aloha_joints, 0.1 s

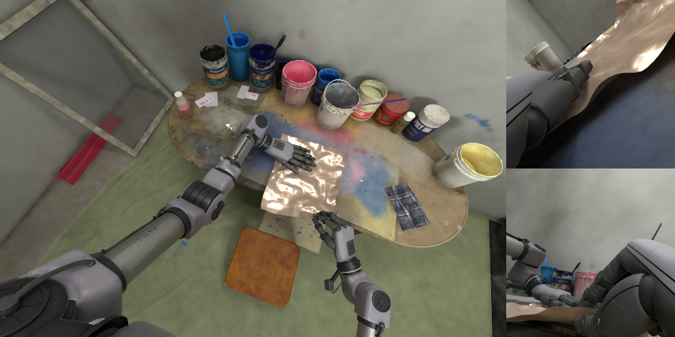R joints -19 13 114 108 -36 -66, 422 -106 541, 47 77 -44, 61 8 79, 2, tips 15 35 124, 21 53 126, 5 53 125, -11 40 66, -27 37 60. L joints 41 -3 47 57 -83 -89, 598 48 456, 4 -39 -92, -7 92 -39, 29, tips 56 -104 74, 30 -143 97, 5 -153 102, -20 -144 98, -45 -123 84. Torso joints 106. Base. Camera 216 26 1197, 39 18 -91, 42 -91 0
[0.720, -0.059, 0.815, 1.000, -1.443, -1.548, 0.30, 0.056, -0.104, 0.074, 0.030, -0.143, 0.097, 0.005, -0.153, 0.102, -0.020, -0.144, 0.098, -0.045, -0.123, 0.084, -0.325, 0.232, 1.992, 1.891, -0.631, -1.149, 0.03, 0.015, 0.035, 0.124, 0.021, 0.053, 0.126, 0.005, 0.053, 0.125, -0.011, 0.040, 0.066, -0.027, 0.037, 0.060, 0.106, 0.000, 0.000, 0.000]

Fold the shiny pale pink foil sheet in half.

[0.715, -0.067, 0.820, 0.960, -1.440, -1.534, 0.15, 0.056, -0.104, 0.074, 0.029, -0.138, 0.102, 0.004, -0.147, 0.108, -0.020, -0.142, 0.100, -0.044, -0.124, 0.084, -0.328, 0.232, 1.995, 1.890, -0.631, -1.148, 0.00, 0.015, 0.040, 0.124, 0.020, 0.048, 0.125, 0.005, 0.048, 0.125, -0.011, 0.040, 0.066, -0.027, 0.037, 0.060, 0.106, 0.000, 0.000, 0.000]
